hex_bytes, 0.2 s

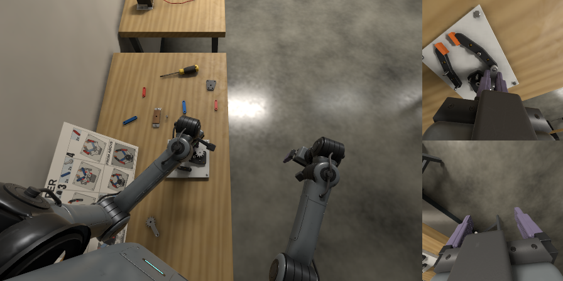R 348 766 172, 0 100 0, 85 0 -53, 94. L -75 794 261, 0 100 1, 65 0 76, 14. Base. Camera 835, 0 94 34, 100 0 0

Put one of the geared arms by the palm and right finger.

8008008008008008000007FF7FE843800800800EDF800800800
